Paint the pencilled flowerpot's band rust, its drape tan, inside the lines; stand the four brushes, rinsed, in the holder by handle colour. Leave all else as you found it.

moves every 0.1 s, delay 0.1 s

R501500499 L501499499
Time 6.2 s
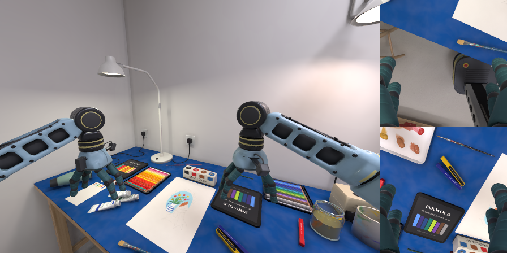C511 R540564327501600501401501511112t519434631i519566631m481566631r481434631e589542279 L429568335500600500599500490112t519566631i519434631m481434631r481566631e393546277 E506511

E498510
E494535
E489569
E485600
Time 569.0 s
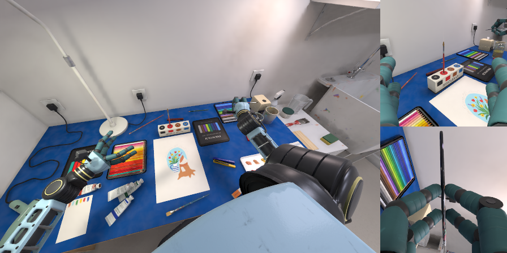C549 R564611387511526596495404527001t519491631i519508631m481509631r481491631e591607266 L430613325556500583583500444112t519566631i519434631m481434631r481566631e400603203 E466549

R489499497
R494499498500499497500
hold
hold
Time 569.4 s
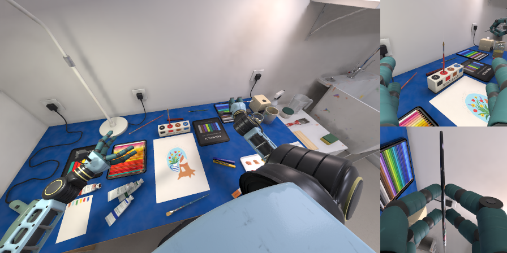C549 R560611387510526596488405527001t519491631i519508631m481509631r481491631e591607267 L430613325556500583583500444112t519566631i519434631m481434631r481566631e400603203 E466549

hold
R495499498500498497500e504496504
R489499496499497494500
R485499495499497491500
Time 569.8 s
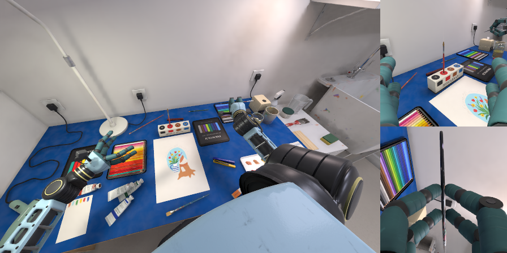C549 R559610386510526596486405527001t519491631i519508631m481509631r481491631e592606268 L430613325556500583583500444112t519566631i519434631m481434631r481566631e400603203 E466549

R483499495499497491500
R484498496499496491500
R483499497499496491500
R484499496499496491500
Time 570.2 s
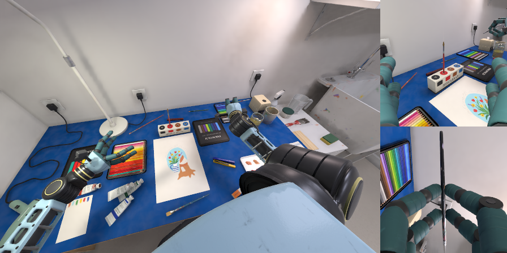C549 R554610385509526596475407528001t519491631i519508631m481509631r481491631e593606270 L430613325556500583583500444112t519566631i519434631m481434631r481566631e400603203 E466549

R484499496499496491500
R484499495499496491500i500495498
R484499495500496490500
R483499495500496490500
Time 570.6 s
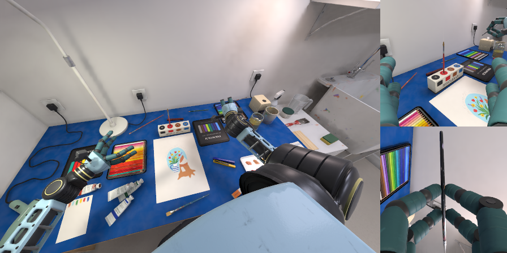C549 R548610384508527596464411528001t519491631i519508631m481509631r481491631e593605273 L430613325556500583583500444112t519566631i519434631m481434631r481566631e400603203 E466549

R483499496500496491500e502496513
R483499496499496491500
R483499496499496491500
R483499496499496491500
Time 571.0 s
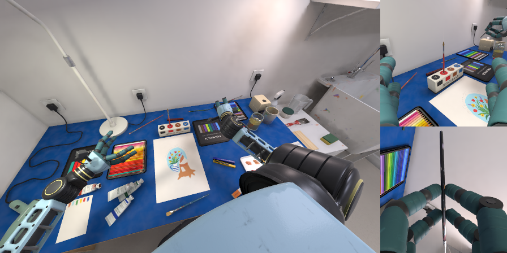C549 R543610383507526596453416526001t519491631i519508631m481509631r481491631e594604277 L430613325556500583583500444112t519566631i519434631m481434631r481566631e400603203 E466549

R482499497500496491500
R482499497500496491500
R483499496500496491500
R483499496499496491500
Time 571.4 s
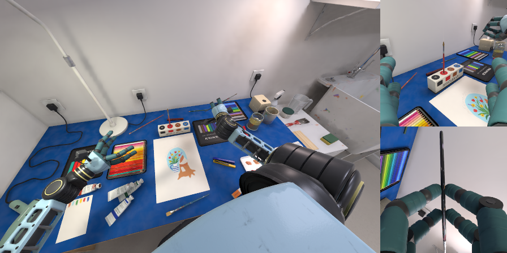C549 R537610382505526596443421524001t519491631i519508631m481509631r481491631e593604281 L430613325556500583583500444112t519566631i519434631m481434631r481566631e400603203 E466549

R483499495499495491500
R483500495500496491500
R483500495500496491500
R482500495500496491500
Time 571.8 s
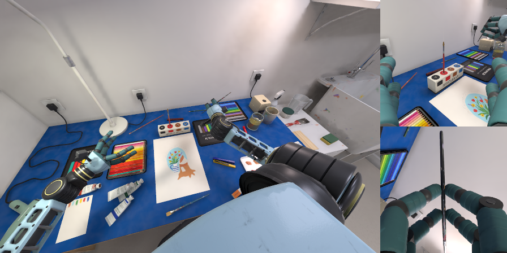C549 R531610381504526596434428522001t519491631i519508631m481509631r481491631e591604285 L430613325556500583583500444112t519566631i519434631m481434631r481566631e400603203 E466549

R480499494500495491500
R478500493501495490500
R476500492502494490500
R475500492502494490500e491502512
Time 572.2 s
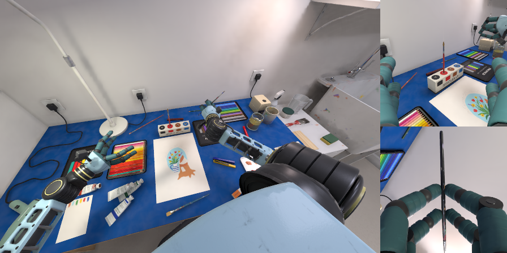C549 R524610379502525597425436518001t519491631i519508631m481509631r481491631e589605288 L430613325556500583583500444112t519566631i519434631m481434631r481566631e400603203 E466549

R475501492502494490500
R475502490503494489500
R474502488503493489500
R472502487504493489500
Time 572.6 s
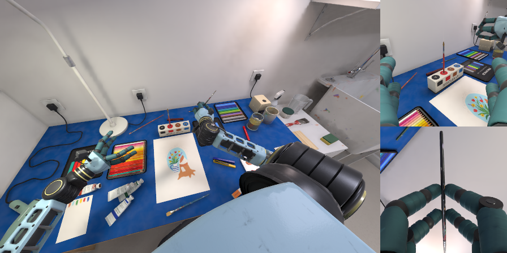C549 R515611377498523597417445511001t519491631i519508631m481509631r481491631e585607291 L430613325556500583583500444112t519566631i519434631m481434631r481566631e400603203 E466549

R470503487504493490500
R468504487505493490500
R467503486505493490500
R466502486506493489500
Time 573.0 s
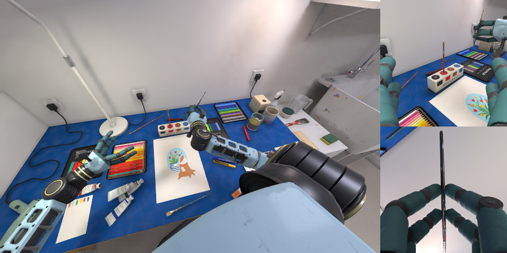C549 R505612373493518598410456502001t519491631i519508631m481509631r481491631e580610293 L430613325556500583583500444112t519566631i519434631m481434631r481566631e400603203 E466549

R467503487505493489500
R468504489506493490500
R469504491506493490500e481505507
R469504492506494491500
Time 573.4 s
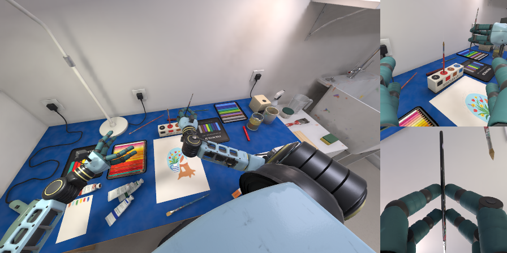C549 R494613369488513598406467493001t519491631i519508631m481509631r481491631e573612294 L430613325556500583583500444112t519566631i519434631m481434631r481566631e401603203 E466549

R469505492506494491500
R469507492505495492500
R470507493505495492500
R471506494505495492500
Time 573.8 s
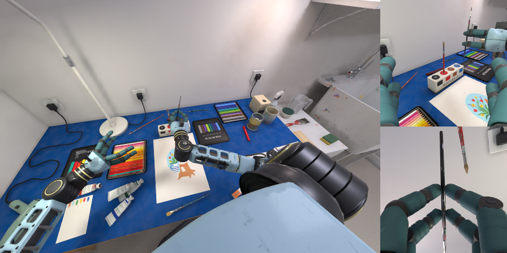C549 R483615367483508598403478485001t519491631i519508631m481509631r481491631e566615295 L430613325556500583583500444112t519566631i519434631m481434631r481566631e401603203 E466549

R472505496505495493500
R475506498504496493500i500496499
R477506500504496494500
R480507503504497495500
